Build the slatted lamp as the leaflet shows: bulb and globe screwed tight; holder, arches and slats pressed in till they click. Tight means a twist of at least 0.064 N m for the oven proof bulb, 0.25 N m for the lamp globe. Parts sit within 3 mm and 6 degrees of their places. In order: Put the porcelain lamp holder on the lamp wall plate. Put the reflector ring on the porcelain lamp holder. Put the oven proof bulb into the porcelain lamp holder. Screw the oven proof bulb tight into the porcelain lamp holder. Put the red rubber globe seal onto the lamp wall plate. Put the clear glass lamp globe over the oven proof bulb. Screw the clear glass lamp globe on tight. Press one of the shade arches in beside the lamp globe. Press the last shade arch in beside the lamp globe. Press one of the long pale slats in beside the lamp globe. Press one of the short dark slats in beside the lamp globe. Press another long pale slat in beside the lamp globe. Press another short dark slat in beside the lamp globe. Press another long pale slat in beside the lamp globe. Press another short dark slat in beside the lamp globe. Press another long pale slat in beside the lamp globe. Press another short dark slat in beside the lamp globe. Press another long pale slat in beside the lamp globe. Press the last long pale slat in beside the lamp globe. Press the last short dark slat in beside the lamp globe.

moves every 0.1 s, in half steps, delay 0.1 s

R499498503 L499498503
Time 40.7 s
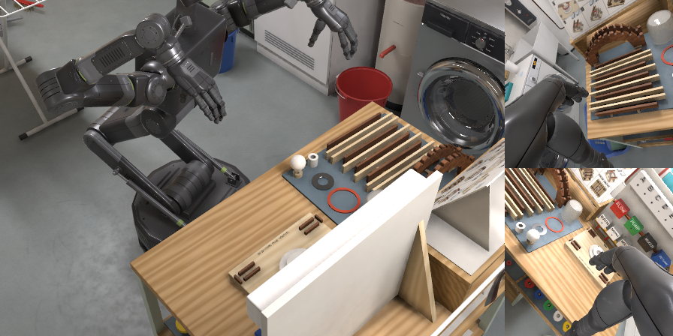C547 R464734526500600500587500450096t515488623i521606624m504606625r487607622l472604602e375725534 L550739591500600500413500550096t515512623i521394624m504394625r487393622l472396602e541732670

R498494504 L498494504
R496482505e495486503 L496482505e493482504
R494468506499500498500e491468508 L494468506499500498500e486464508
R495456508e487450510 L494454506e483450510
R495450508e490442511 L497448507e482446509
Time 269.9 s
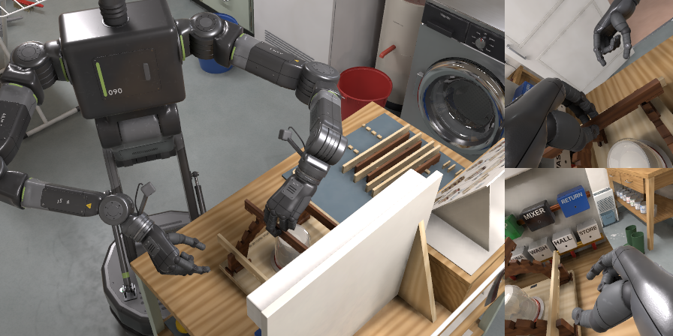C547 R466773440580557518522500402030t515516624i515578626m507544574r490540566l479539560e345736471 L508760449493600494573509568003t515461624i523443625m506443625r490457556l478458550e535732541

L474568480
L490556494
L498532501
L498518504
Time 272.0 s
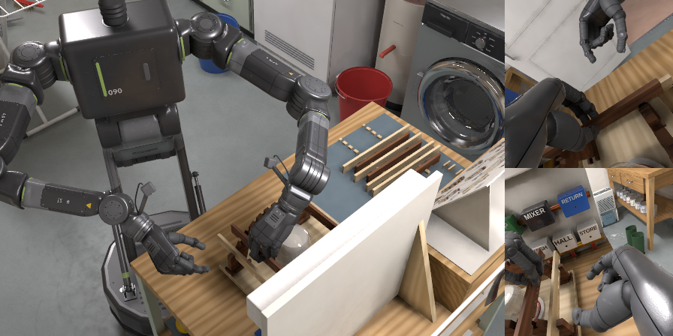C547 R466773440580557518522500402030t515516624i515578626m507544574r490540566l479539560e345736471 L501775444493600495574508567003t515461624i523443625m506443625r490457556l478458550e531739537

L498510501
L496512500
L497510499
L496510500
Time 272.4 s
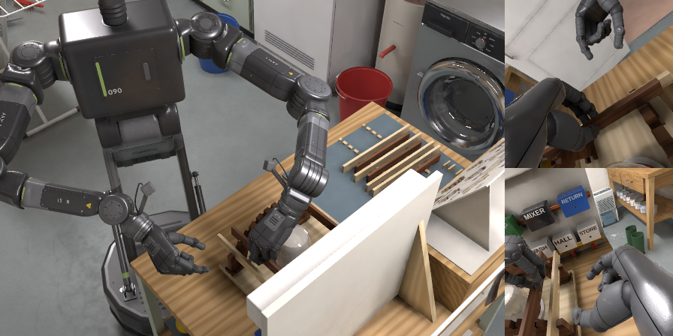C547 R466773440580557518522500402030t515516624i515578626m507544574r490540566l479539560e345736471 L501778444494600495574508567003t515461624i523443625m506443625r490457556l478458550e531739537

L497508502
L497508502
L497508502
L497510502
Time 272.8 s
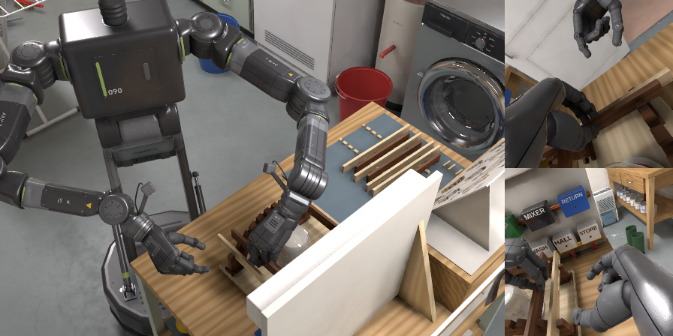C547 R466773440580557518522500402030t515516624i515578626m507544574r490540566l479539560e345736471 L500780444494600495574508567003t515461624i523444625m506443625r490457556l478458550e530740537

Li498509497m500508497
L497508502
L497498502
hold
hold
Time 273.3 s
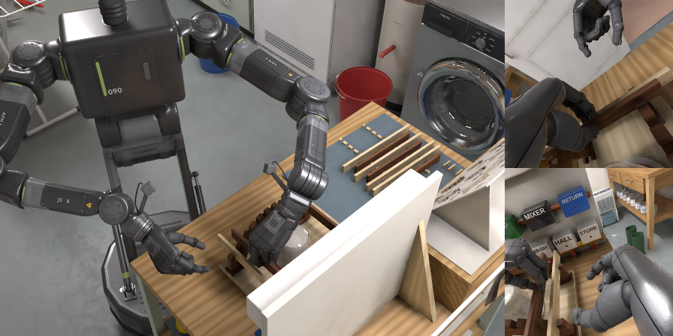C547 R466773440580557518522500402030t515516624i515578626m507544574r490540566l479539560e346736471 L501780444494600495574508567003t514461624i523444625m506443625r490457556l478458550e530740537

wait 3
L497498502t501491497i500504498m500504498
L497496502t501500500i500501500m500501500
Lt500501500i500499500m500499500
L497488502t500501500i499498500m500498500
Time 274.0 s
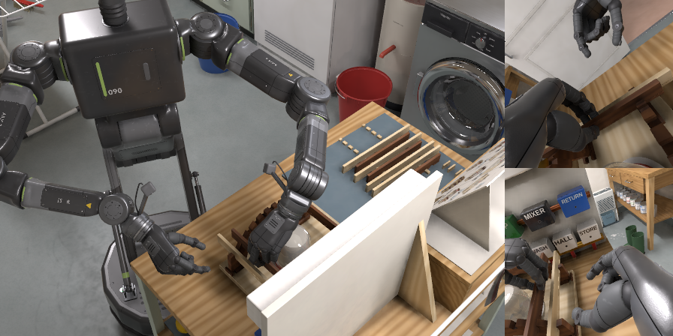C547 R466773440580557518522500402030t515516624i515578626m507544574r490540566l479539560e345736471 L501780443494600495574508567005t515463624i523443625m506443626r490457556l478458550e530740537

L498466501t500501500i500498500m500498500
L504438502t500502500i500497500m500497500
L524426516500492500500t500504500i500497500m500496500
L546432538498482501500r500502504l501502502
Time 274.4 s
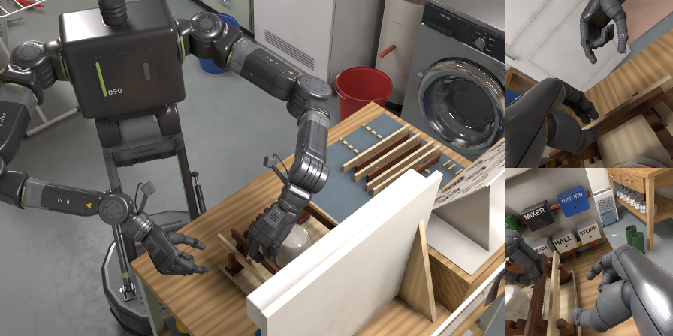C547 R466773440580557518522500402030t515516624i515578626m507544574r490540566l479539560e345736471 L501772444494600495574508567010t514465624i523440625m506440625r490457556l478458550e531738536

L566452561496472500500i501498500r500501503l501502505
L578470577496468500500t501501500r500502507l500501504
L583486585496466500500r500500504l500501506e546484612
L583492585496464500500r500500504e539478616
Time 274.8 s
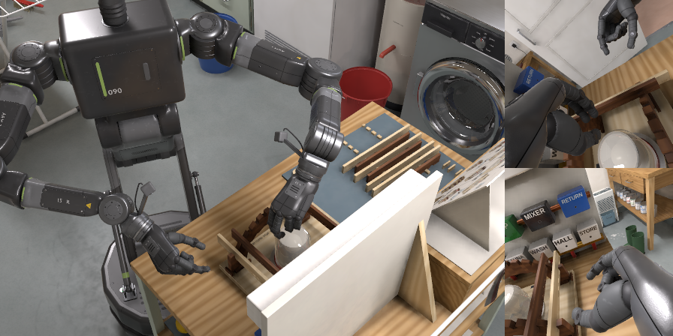C547 R466773440580557518522500402030t515516624i515578626m507544574r490540566l479539560e345736471 L515764455495600491560510579015t515468624i524438625m506438625r490459561l478460555e539734550

L581500589496464500500r500500502l501500504e530474617
L576506592496466500500r500500502e521470620
L574512596496466500500
L568516594496464500500r500501501
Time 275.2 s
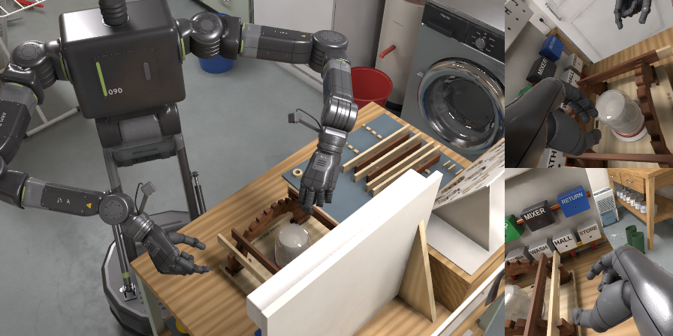C547 R466773440580557518522500402030t515516624i515578626m507544574r490540566l479539560e345736471 L531765473497599487540513591016t515468624i524438625m506438625r490459564l479461560e545729574

L562522596497464502500
L559526600496466500500r500501501
L560526601496466500500
L560522601496466500500
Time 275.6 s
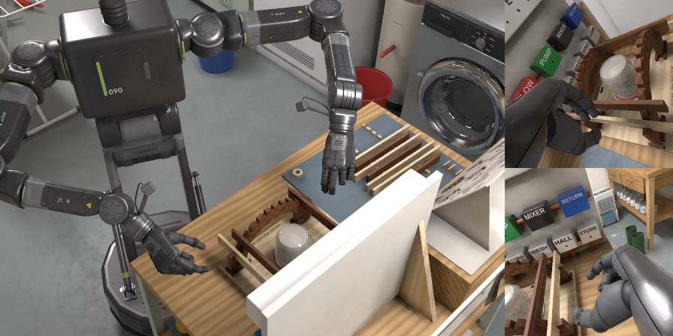C547 R466773440580557518522500402030t515516624i515578626m507544574r490540566l479539560e345736471 L544769492501599484517516597016t515468624i524438625m506438625r490460566l479461560e544719597

L559522602496464500500
L554526603497466499500
L555524600496466500500
L558522598496466500500
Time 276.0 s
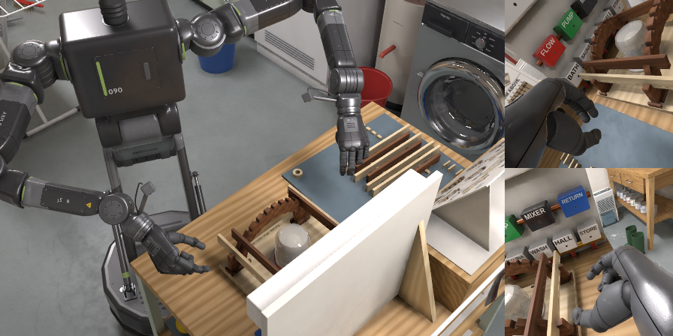C547 R466773440580557518522500402030t515516624i515578626m507544574r490540566l479539560e345736471 L556775512504598481494519598016t515468624i524438625m506438625r490460566l479461560e538706614

L559518595496464500500
L556518594497464499500
L556520594497464499500
L556522594496466500500
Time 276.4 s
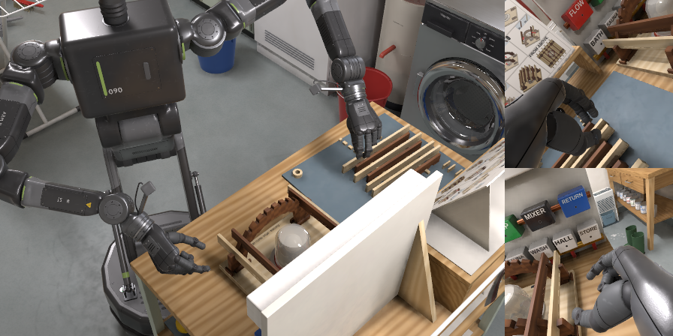C547 R466773440580557518522500402030t515516624i515578626m507544574r490540566l479539560e345736471 L568779530509598480470522593016t515468624i524438625m506438625r490460566l479461560e531698623

L557522596496466500500
L555524595496466500500
L553534592497468499500
L545548580497472499500
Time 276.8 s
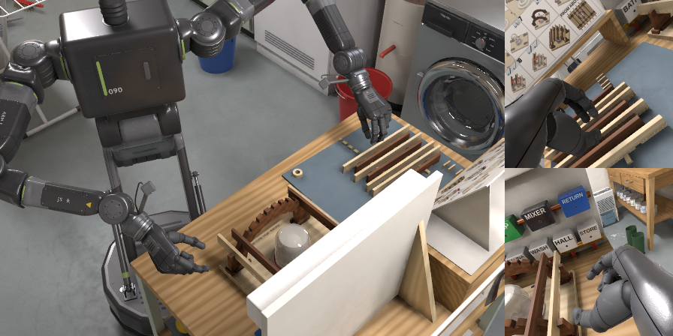C547 R466773440580557518522500402030t515516624i515578626m507544574r490540566l479539560e345736471 L580784549513597479449525583016t515468624i524438625m506438625r490460566l479461560e525699632

L532556553500480500500
L514556524500490500500
L503536505
L499514498
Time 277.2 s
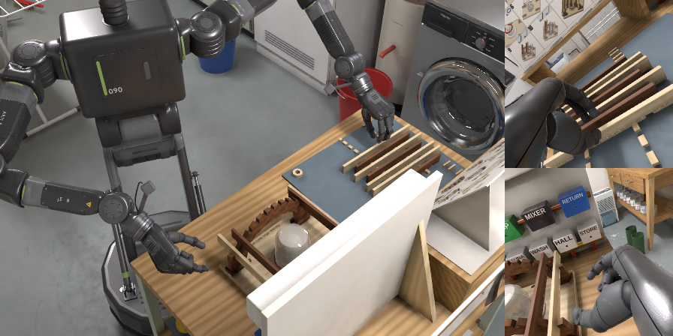C547 R466773440580557518522500402030t515516624i515578626m507544574r490540566l479539560e345736471 L585795559515597479440526576016t515468624i524438625m506438625r490460566l479461560e525705634

hold
hold
hold
hold
hold
